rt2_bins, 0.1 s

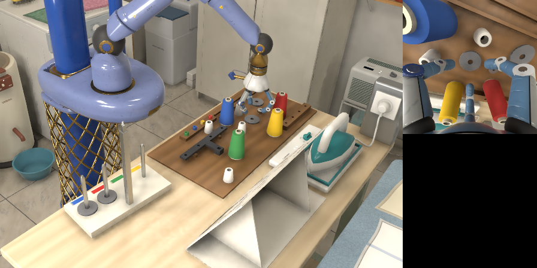R 510 257 60, 0 0 -100, 22 98 0, 60, tips 0 -38 139, 33 19 139, -33 19 139. Base. Camera 1142 -930 916, -47 65 -59, 79 61 4

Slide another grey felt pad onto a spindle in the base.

0 129 129 121 128 128 128 148 128 128 128 128 128 128 128 128 128 128 128 128
